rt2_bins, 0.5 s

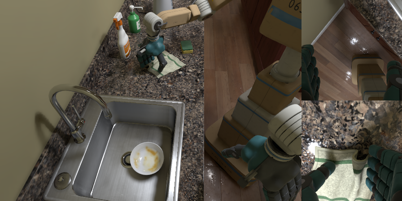R 494 -494 902, 2 -8 -100, 19 -98 8, 73, tips 0 -52 180, 43 47 184, 14 47 184, -14 47 184, -43 47 184. L 652 242 1037, 0 0 -100, 0 -100 0, 156, tips 0 97 180, 43 -93 183, 14 -93 183, -14 -93 183, -43 -93 183. Camera 974 258 1650, -32 -56 -77, -81 58 -8

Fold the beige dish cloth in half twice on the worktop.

0 130 131 126 141 131 141 154 128 132 128 128 124 128 128 124 128 128 124 128 128 124 128 128 128 128 128 128 128 0 128 128 128 128 128 128 128 128 128 128 128 128 128 128 128
